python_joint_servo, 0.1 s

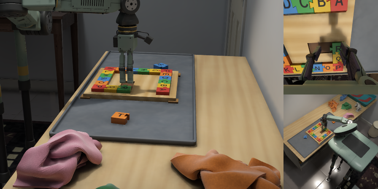R joints 87 110 -85 118 -72 84 34, 611 -178 71, 2 -1 -100, -4 -100 1, 57. Torso joints 555. Base. Camera 819 -1593 517, -11 93 -34, 99 12 1
arm.servo_j([1.511, 1.912, -1.487, 2.063, -1.251, 1.468, 0.596])
arm.gripper.move(0.057)
torso.move(0.555)
base.move(0.000, 0.000, 0.000)

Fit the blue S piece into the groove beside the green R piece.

arm.servo_j([1.375, 1.899, -1.459, 2.057, -1.237, 1.512, 0.873])
arm.gripper.move(0.054)
